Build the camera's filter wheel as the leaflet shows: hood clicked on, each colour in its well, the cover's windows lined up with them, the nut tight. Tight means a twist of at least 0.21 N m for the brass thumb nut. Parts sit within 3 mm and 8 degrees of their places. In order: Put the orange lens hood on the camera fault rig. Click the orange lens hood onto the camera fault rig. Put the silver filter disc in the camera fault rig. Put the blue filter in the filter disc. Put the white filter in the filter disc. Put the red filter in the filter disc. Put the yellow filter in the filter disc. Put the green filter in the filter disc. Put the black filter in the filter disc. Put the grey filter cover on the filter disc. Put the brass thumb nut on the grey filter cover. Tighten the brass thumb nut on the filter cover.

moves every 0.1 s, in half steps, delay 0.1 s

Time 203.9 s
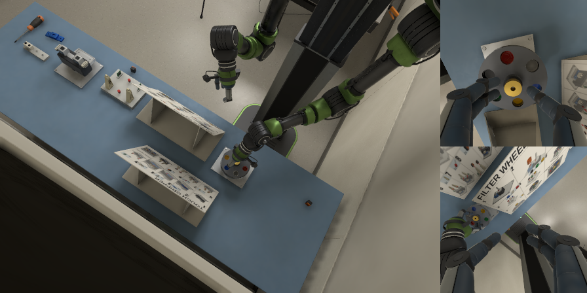C569 R530735390500600500470500595042t500470645i512529647m488529647e571737451 L554802342500600499424500435043t500530646i512471646m488470646e647734387

L525402511
L535394518
L539398519
L539412519501500498500
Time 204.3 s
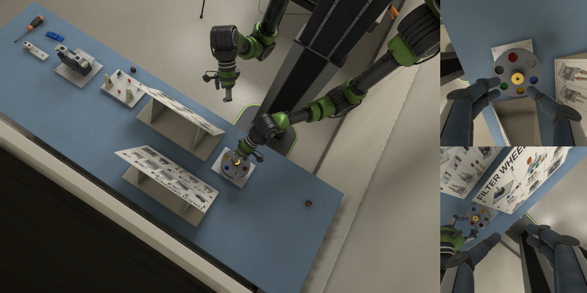C569 R530735390500600500470500595042t500470645i512529647m488529647e571737451 L558787344500600499424499435042t500530646i512471647m488471647e650735389

L534432516
L523460513
L515484508
hold
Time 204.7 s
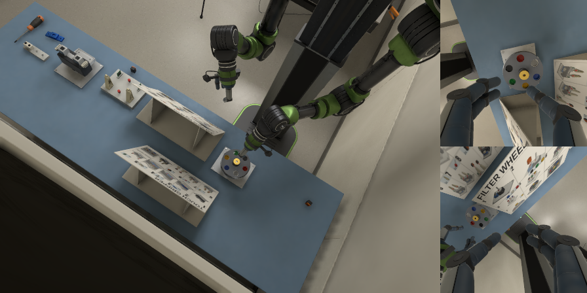C569 R530735390500600500470500595042t500470645i512529647m488529647e570737451 L563777346500600499424500435042t500530646i512471647m488471647e654736390

hold
hold
hold
L502500501
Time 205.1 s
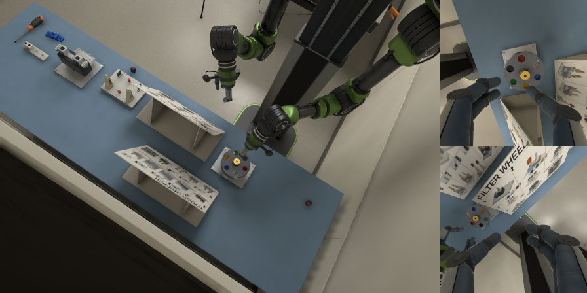C569 R530735390500600500470500595042t500470645i512529647m488529647e570737451 L563777346501600500424500435042t500530646i512471647m488471647e655736391

hold
hold
hold
hold
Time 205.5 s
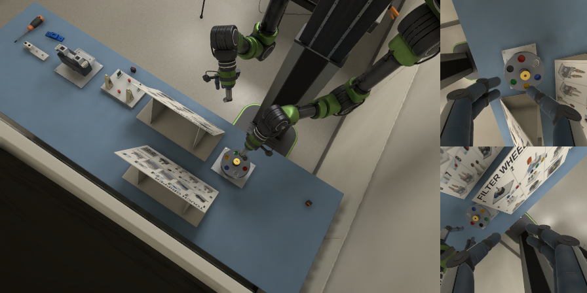C569 R530735390500600500470500595042t500470645i512529647m488529647e571737451 L563777346501600500424500435042t500530646i512471647m488471647e655736391

done
